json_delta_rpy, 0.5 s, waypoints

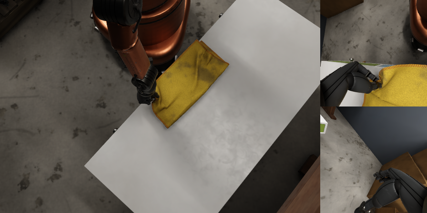R 427 -169 710, -1 0 -100, 100 0 -1, 81, tips 13 -10 103, 18 89 104, 3 90 105, -11 90 102. L 351 392 487, -42 40 -81, -68 46 58, 0, tips 12 -32 105, 14 -43 105, 6 -38 53, -8 -35 48. Camera 595 685 1678, -18 -20 -96, -66 75 -3

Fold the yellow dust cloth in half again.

{"right": {"position": {"x": -0.7, "y": -0.7, "z": 0.2}, "rotation": {"roll": -0.2, "pitch": -0.3, "yaw": -0.1}}, "left": {"position": {"x": -74.2, "y": 54.7, "z": 10.0}, "rotation": {"roll": -15.4, "pitch": -16.4, "yaw": 34.3}, "thumb": {"thumb_x": 3.5, "thumb_y": -25.6, "thumb_z": -11.0}, "index": {"index_x": 4.9, "index_y": 22.6, "index_z": -12.0}, "middle": {"middle_x": 0.0, "middle_y": 0.5, "middle_z": 0.1}, "ring": {"ring_x": -1.0, "ring_y": -0.8, "ring_z": -0.8}}}
